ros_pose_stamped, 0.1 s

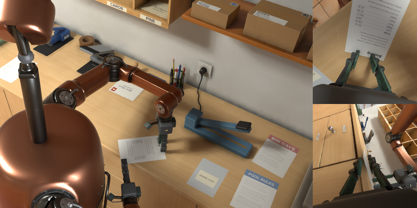R 305 165 2, 1 100 0, 0 0 100, 23. L 496 242 23, 0 0 -100, 1 100 0, 40. Camera 196 -804 1348, 17 69 -70, 98 -20 5
right_pose: {position: {x: 0.3049, y: 0.1646, z: 0.0019}, orientation: {x: 0.002, y: 0.706, z: 0.708, w: 0.006}}
right_gripper: {position: 0.0232}
left_pose: {position: {x: 0.4962, y: 0.2417, z: 0.0228}, orientation: {x: 0.007, y: 1.000, z: 0.000, w: 0.001}}
left_gripper: {position: 0.0404}

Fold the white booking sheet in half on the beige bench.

right_pose: {position: {x: 0.3048, y: 0.1746, z: 0.0017}, orientation: {x: 0.003, y: 0.708, z: 0.707, w: 0.006}}
right_gripper: {position: 0.0163}
left_pose: {position: {x: 0.4953, y: 0.2417, z: 0.0204}, orientation: {x: 0.007, y: 1.000, z: 0.002, w: 0.000}}
